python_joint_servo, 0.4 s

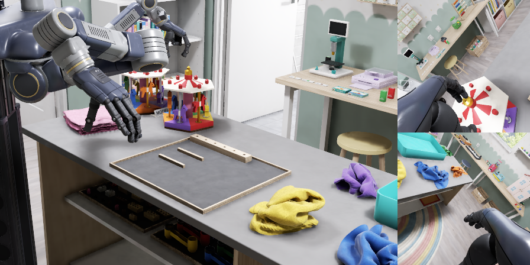R joints 3 106 62 109 -76 -112 -86, 297 -469 386, 1 0 -100, 94 -34 2, 96, tips 15 -12 123, 21 106 124, 4 106 125, -13 107 122, -28 104 102. L joints 90 73 -47 82 61 -91 -1, 367 612 307, 0 1 -100, -91 -41 -1, 50, tips 15 -15 124, 24 -79 125, 6 -79 125, -10 -41 66, -21 -39 60. Torso joints 576. Base. Camera 502 -1612 816, -2 94 -35, 100 3 2
right.servo_j([0.058, 1.851, 1.077, 1.902, -1.332, -1.957, -1.507])
right.gripper.move(0.096)
right.move_thumb(0.015, -0.012, 0.123)
right.move_index(0.021, 0.106, 0.124)
right.move_middle(0.004, 0.106, 0.125)
right.move_ring(-0.013, 0.107, 0.122)
right.move_little(-0.028, 0.104, 0.102)
left.servo_j([1.575, 1.276, -0.820, 1.430, 1.061, -1.587, -0.019])
left.gripper.move(0.050)
left.move_thumb(0.015, -0.015, 0.124)
left.move_index(0.024, -0.079, 0.125)
left.move_middle(0.006, -0.079, 0.125)
left.move_ring(-0.010, -0.041, 0.066)
left.move_little(-0.021, -0.039, 0.060)
torso.move(0.576)
base.move(0.000, 0.000, 0.000)

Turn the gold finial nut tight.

right.servo_j([0.057, 1.849, 1.077, 1.901, -1.331, -1.956, -1.505])
left.servo_j([1.631, 1.234, -0.812, 1.574, 1.071, -1.653, 0.037])
left.move_thumb(0.015, -0.014, 0.124)
left.move_index(0.024, -0.079, 0.126)
